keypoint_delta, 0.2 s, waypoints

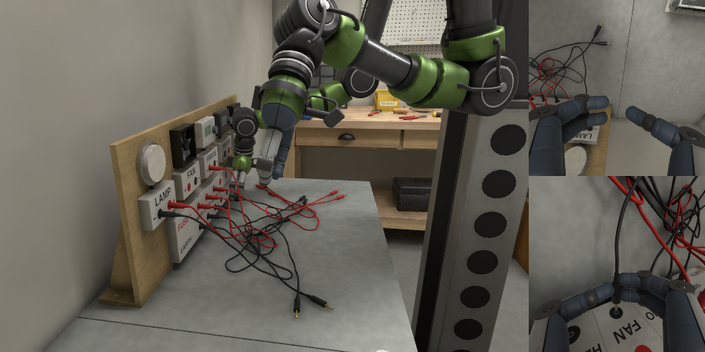R -90 412 967, -15 86 -48, -3 -49 -87, 4, tips 0 -12 128, 12 10 129, -12 10 130. L -1 177 494, -22 97 4, -18 0 -98, 20, tips 0 19 129, 12 -18 130, -12 -18 130. Base. Camera 1252, -1 33 95, 100 2 0

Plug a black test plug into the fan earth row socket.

R494502500500497496500501504t500508495i500493496m500492496 L500500500t500500500i500499500m500499500
